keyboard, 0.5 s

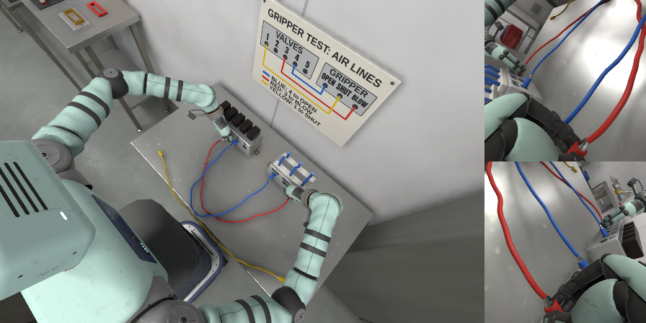R 222 826 245, 14 98 16, -76 0 65, 8, tips 15 28 104, 18 49 106, 4 48 105. L -30 825 486, 12 99 10, -62 0 78, 8, tips 12 -26 104, 18 -46 106, 5 -47 105. Base. Camera 882, 4 91 42, 100 -5 0

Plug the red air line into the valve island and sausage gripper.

R> d1 w2 x8 thumb -2 0 2 L> x8
